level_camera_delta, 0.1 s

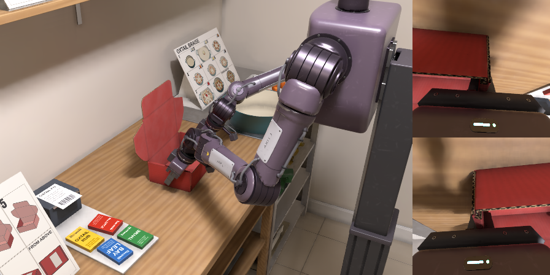R -20 854 1449, -45 87 20, -40 0 -92, 9. L -110 858 1237, -45 87 20, -40 0 -92, 9. Base. Camera 885, 1 49 87, 100 -2 0

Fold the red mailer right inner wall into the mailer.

R500508500500500500514 L500504499500500502498 B500500500
